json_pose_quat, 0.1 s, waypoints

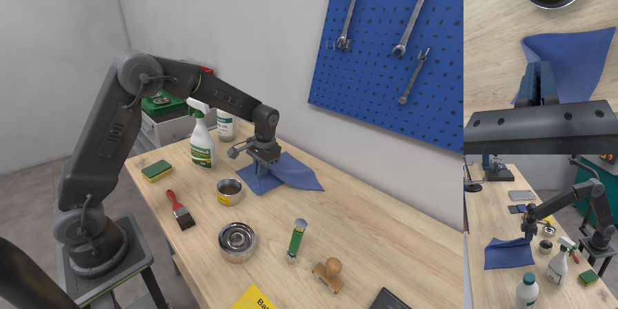R 469 -75 89, 0 0 -100, 5 100 0, 6. Camera 74 -430 505, 51 65 -56, 79 -61 0
{"arm": {"position": [0.469, -0.075, 0.089], "rotation": [0.001, -0.023, -1.000, -0.001], "gripper": 0.006}}

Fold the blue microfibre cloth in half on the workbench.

{"arm": {"position": [0.470, -0.024, 0.065], "rotation": [0.001, -0.018, -1.000, 0.000], "gripper": 0.000}}
